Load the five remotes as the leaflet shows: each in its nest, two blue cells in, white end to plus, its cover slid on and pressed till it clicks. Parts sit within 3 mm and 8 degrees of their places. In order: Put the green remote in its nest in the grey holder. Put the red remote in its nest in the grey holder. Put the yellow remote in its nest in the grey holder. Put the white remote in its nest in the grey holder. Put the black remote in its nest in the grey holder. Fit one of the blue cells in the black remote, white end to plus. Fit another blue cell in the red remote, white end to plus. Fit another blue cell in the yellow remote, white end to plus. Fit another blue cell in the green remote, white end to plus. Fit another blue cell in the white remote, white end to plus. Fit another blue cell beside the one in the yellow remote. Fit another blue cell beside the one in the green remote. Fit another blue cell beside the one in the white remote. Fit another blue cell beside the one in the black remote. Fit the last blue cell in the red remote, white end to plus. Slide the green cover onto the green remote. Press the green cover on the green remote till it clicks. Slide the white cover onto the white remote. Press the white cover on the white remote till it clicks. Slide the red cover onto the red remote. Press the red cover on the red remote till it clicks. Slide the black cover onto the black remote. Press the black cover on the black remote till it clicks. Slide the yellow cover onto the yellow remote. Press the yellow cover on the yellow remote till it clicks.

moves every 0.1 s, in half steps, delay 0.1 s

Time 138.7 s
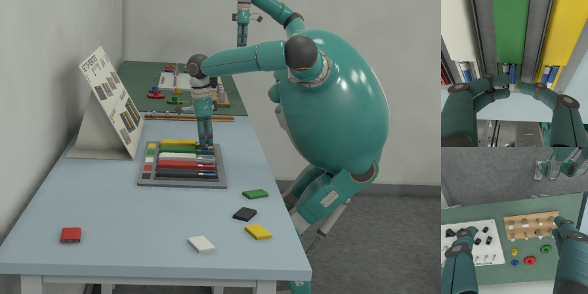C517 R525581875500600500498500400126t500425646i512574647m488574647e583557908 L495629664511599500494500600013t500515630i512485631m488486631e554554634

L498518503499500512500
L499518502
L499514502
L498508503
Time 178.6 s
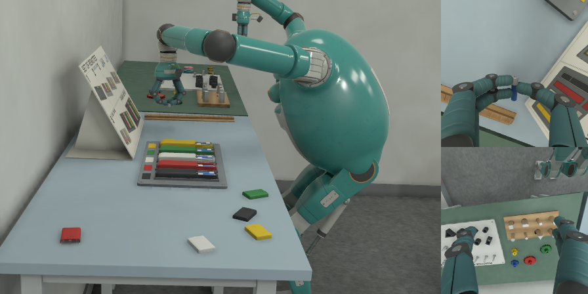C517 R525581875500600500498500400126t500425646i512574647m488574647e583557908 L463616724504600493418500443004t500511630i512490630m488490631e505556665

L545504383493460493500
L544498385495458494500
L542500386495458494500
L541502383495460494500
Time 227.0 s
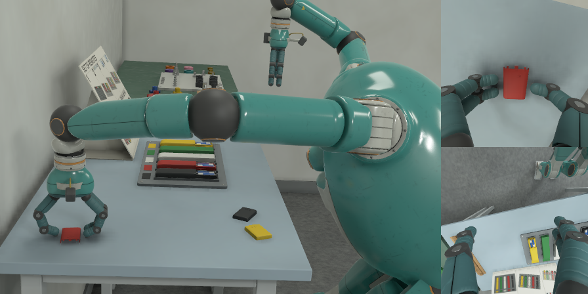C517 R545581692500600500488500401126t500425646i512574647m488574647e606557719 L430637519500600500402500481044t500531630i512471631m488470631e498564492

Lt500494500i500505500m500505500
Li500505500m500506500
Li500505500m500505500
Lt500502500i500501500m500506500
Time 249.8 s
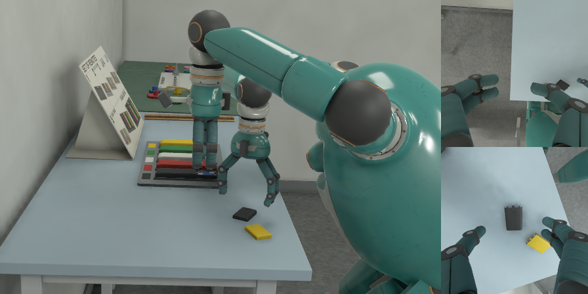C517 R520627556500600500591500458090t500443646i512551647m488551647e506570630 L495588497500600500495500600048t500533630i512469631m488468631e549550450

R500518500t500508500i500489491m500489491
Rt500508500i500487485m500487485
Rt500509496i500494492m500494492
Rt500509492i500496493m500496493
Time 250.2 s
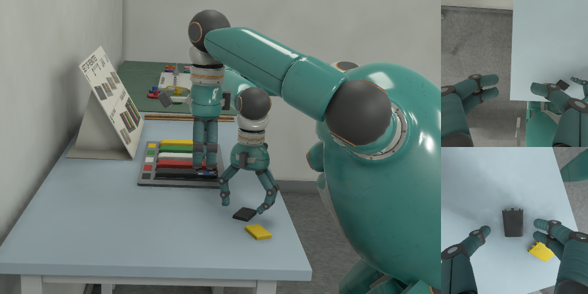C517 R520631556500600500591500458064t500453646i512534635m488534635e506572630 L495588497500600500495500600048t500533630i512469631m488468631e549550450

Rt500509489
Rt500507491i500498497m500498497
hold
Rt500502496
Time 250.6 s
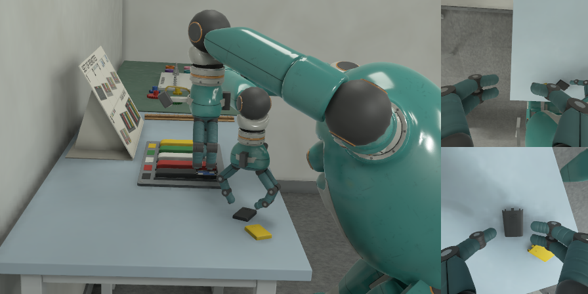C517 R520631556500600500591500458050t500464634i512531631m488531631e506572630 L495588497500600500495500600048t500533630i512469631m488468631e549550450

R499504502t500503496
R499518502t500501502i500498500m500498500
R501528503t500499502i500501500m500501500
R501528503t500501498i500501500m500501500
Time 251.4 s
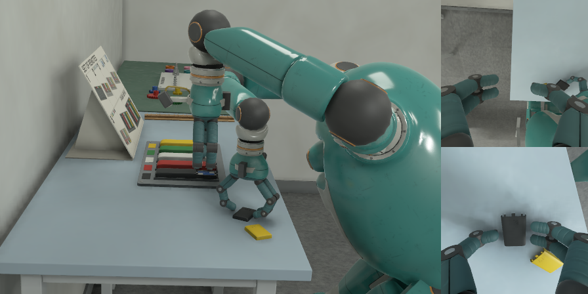C517 R520637557500600500591500458047t500468629i512531630m488531630e506575630 L495588497500600500495500600048t500533630i512469631m488468631e549550450

hold
Rt500504500i500495500m500495500
hold
Rt500507500i500495500m500495500
Ri500495500m500495500
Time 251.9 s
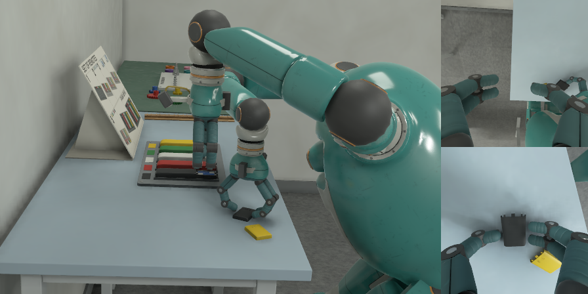C517 R520637557500600500591500458039t500471629i512527630m488527630e506575630 L495588497500600500495500600048t500533630i512469631m488468631e549550450

Ri500495500m500495500
Rt500502500i500495500m500495500
Rt500499500i500498500m500498500
Ri500499499m500499499
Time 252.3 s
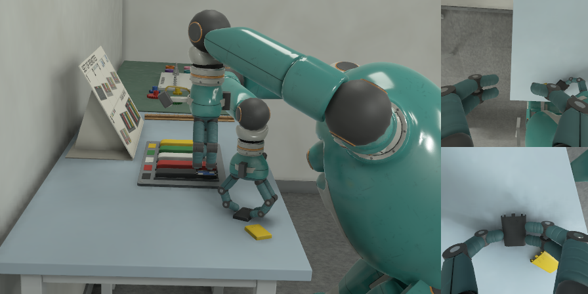C517 R520637557500600500591500458032t500474630i512523631m488523631e506575630 L495588497500600500495500600048t500533630i512469631m488468631e549550450

Rt500502498i500498499m500498499
hold
Rt500504499i500496499m500496499
hold
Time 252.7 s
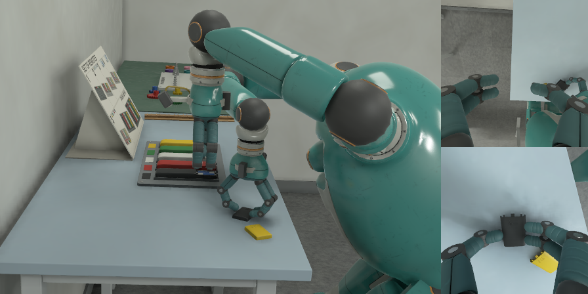C517 R520637557500600500591500458032t500474629i512523630m488523630e506575630 L495588497500600500495500600048t500533630i512469631m488468631e549550450

hold
R500480500t500505498
R499456502500494500500
R493428510500468500500
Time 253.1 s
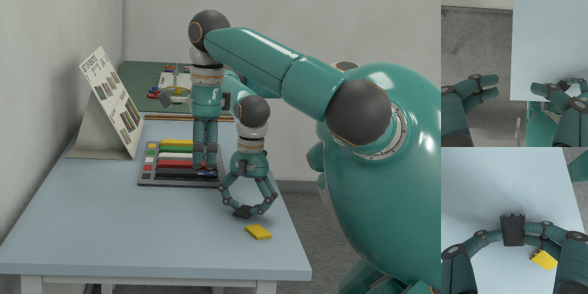C517 R520632557500600500591500460031t500474630i512522630m488522630e506573630 L495588497500600500495500600048t500533630i512469631m488468631e549550450

R488414525501440503500
R478430550499424504500
R469458573501416503500
R467484584501414503500
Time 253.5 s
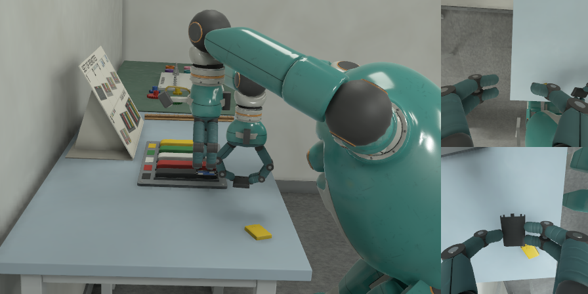C517 R515618567498600499599503511031t500474630i512522631m488522631e506566642 L495588497500600500495500600048t500533630i512469631m488468631e550550450

R467498584499414504500
R469502585498414503500
R469498585498414503500
R466498588498414503500
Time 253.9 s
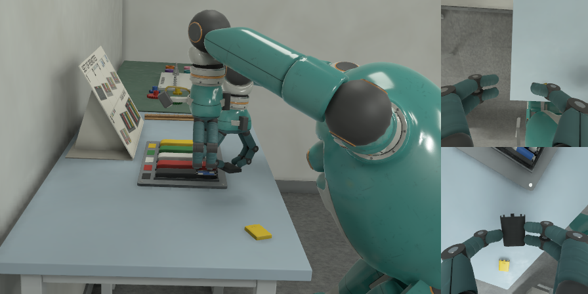C517 R508617586496600495573506568031t500474630i512522631m488522631e509569663 L495588497500600500495500600048t500533630i512469631m488468631e550550450

R465500590496414502500
R464506592496416502500
R464514589497418501500e543514580
R472534570497432501500e538518562
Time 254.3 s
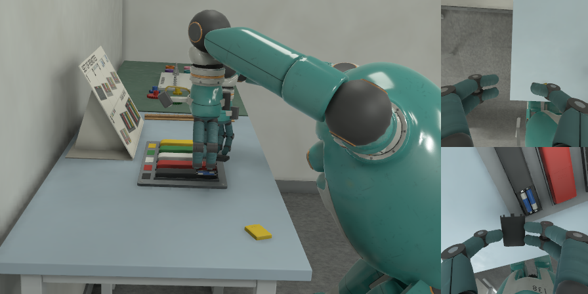C517 R501618605500600491519509598031t500474630i512522631m488522631e517572682 L495588497500600500495500600048t500533630i512469631m488468631e550550450

R482552548499450502500
R491550523500472500500
R496534507500490500500
R498518499 L500500500
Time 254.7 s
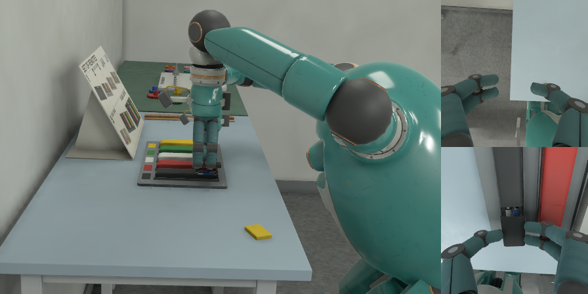C517 R498628612502599490495510599031t500474630i512522631m488522631e521578688 L495588497500600500495500600048t500533630i512469631m488468631e550550450

R501506498
hold
hold
R500506500502498501500
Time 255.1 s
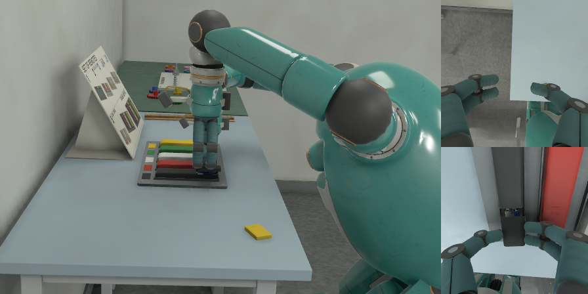C517 R498629612502599490495510599031t500474630i512522631m488522631e521578688 L495588497500600500495500600048t500533630i512469631m488468631e550550450

R499512497
R501512498502500501500
R502508501
hold
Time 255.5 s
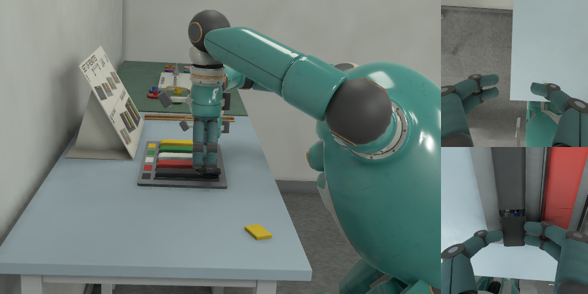C517 R498631611501600491495509599031t500474630i512522631m488522631e521579688 L495588497500600500495500600048t500533630i512469631m488468631e550550450

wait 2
R499500497
hold
R501502496
R501502496
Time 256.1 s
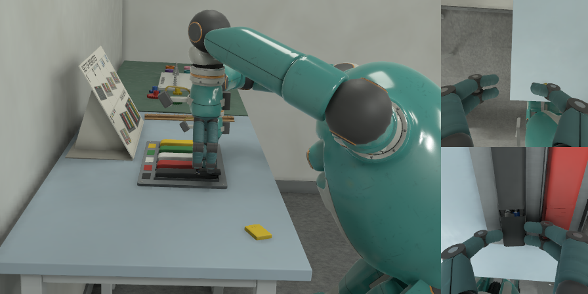C517 R498631611501600491495509599031t500474630i512522631m488522631e521579687 L495588497500600500495500600048t500533630i512469631m488468631e550550450

R501502496504498501500
R499502497509498501500
R499502497509500501500
R501502498509500501500
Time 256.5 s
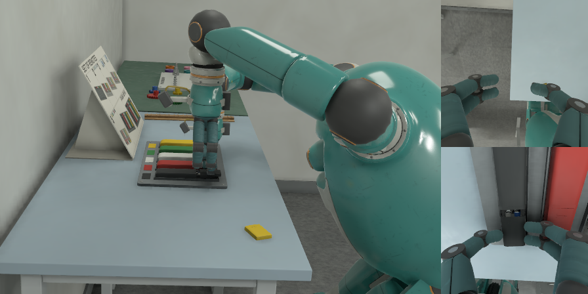C517 R498632610500600495494505600031t500474630i512522631m488522631e519579685 L495588497500600500495500600048t500533630i512469631m488468631e550550450

hold
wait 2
Rt500502499i500498499m500498499
Rt500501500i500499500m500499500
Rt500498500i500502500m500502500
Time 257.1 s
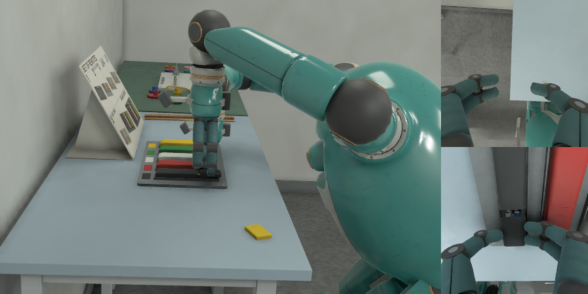C517 R499632610500600498494502600031t500474630i512522631m488522631e518579684 L495588497500600500495500600048t500533630i512469631m488468631e550550450

Rt500497500i500503500m500503500
Rt500495500i500506500m500506500
Rt500494500i500508500m500508500
Rt500496500
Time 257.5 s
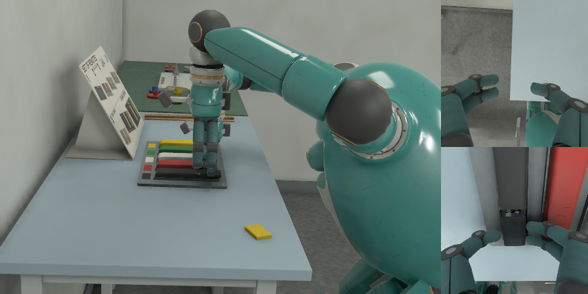C517 R499632610500600498494502600042t500469630i512528631m488528631e518579684 L495588497500600500495500600048t500533630i512469631m488468631e550550450

hold
hold
hold
R518500502
R537500503
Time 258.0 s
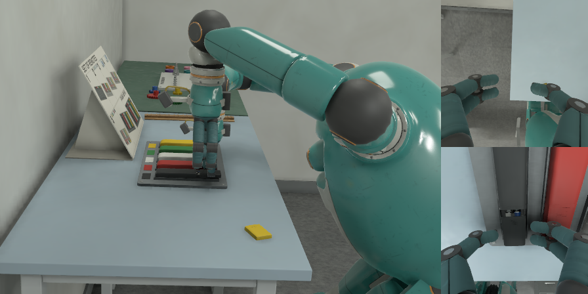C517 R499632610500600498494502600047t500467630i512532631m488532631e518579684 L495588497500600500495500600048t500533630i512469631m488468631e550550450

R549500502503502499500
R554502498
R544504482
R528506463
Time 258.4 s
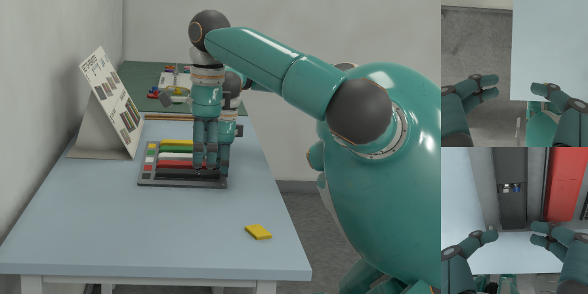C517 R510632610500600499495501600048t500467630i512532631m488532631e518579684 L495588497500600500495500600048t500533630i512469631m488468631e550550450

R505506460
R491506470503500499500
R488504485
R492502494500500500500
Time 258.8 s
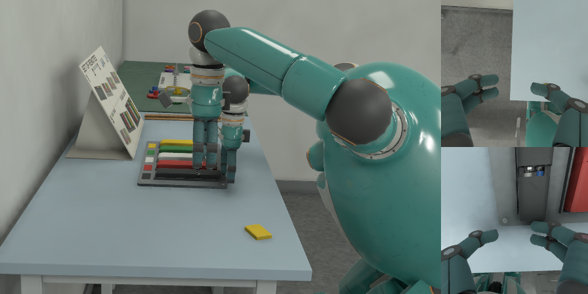C517 R511634603500600501495499600048t500467630i512532631m488532631e515580677 L495588497500600500495500600048t500533630i512469631m488468631e550550450

R494500501
R496498502
R497498505
R497500508
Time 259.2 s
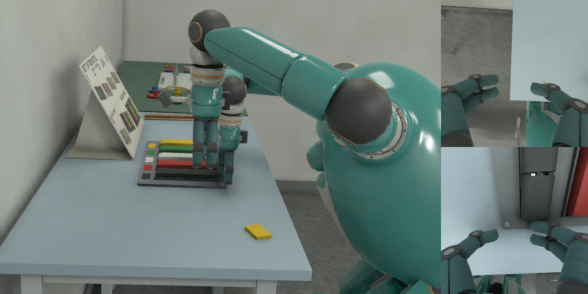C517 R509633603500600500495500600048t500467630i512532631m488532631e515580678 L495588497500600500495500600048t500533630i512469631m488468631e550550450

R498500511
R498498511
R501500503
R500500493
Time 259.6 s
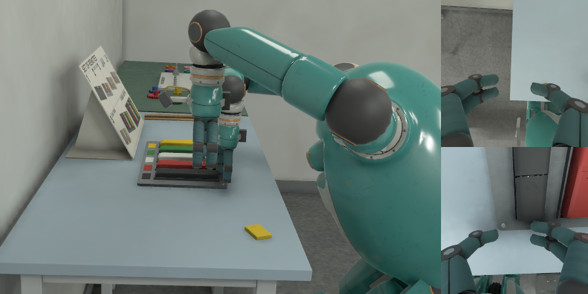C517 R509633605500600500495500600048t500467630i512532631m488532631e516580679 L495588497500600500495500600048t500533630i512469631m488468631e550550450

R500502486
R498500484
R498500484
R499500487
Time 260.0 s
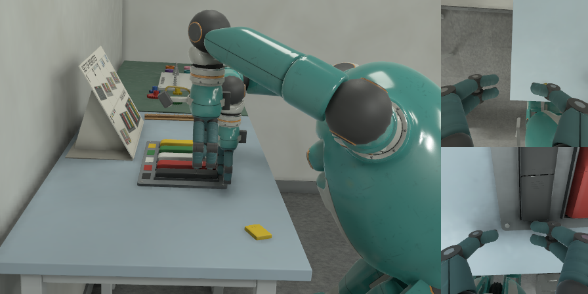C517 R509633603500600500495500600048t500467630i512532631m488532631e515580677 L495588497500600500495500600048t500533630i512469631m488468631e550550450

R497500498
R496500507
hold
hold
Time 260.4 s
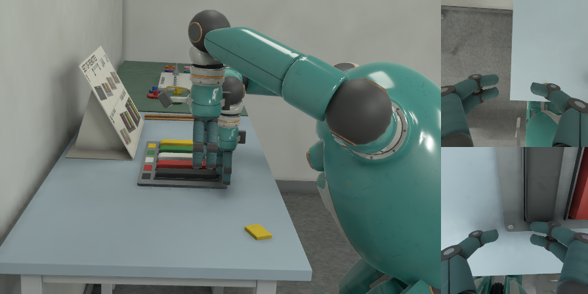C517 R508633602500600500495500600047t500467630i512531631m488532631e514581676 L495588497500600500495500600048t500533630i512469631m488468631e550550450

hold
R504498505
R509496508
R507486507496500499500
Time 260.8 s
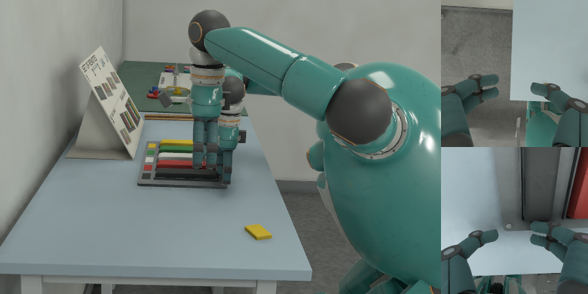C517 R509633603500600500495500600047t500467630i512531631m488532631e515580677 L495588497500600500495500600048t500533630i512469631m488468631e550550450

R501476503491500499500
R479478498487500498500
R458486498484500499500
R451492498481500499500
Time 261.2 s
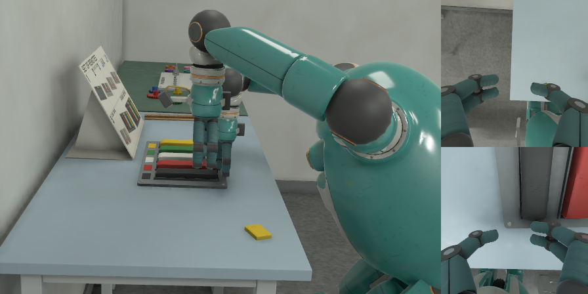C517 R505629603501600491495509599047t500467630i512531631m488532631e517580681 L495588497500600500495500600048t500533630i512469631m488468631e550550450

R452498496483500500500e510504517
R465506495490500500500
R479510498
R491512499
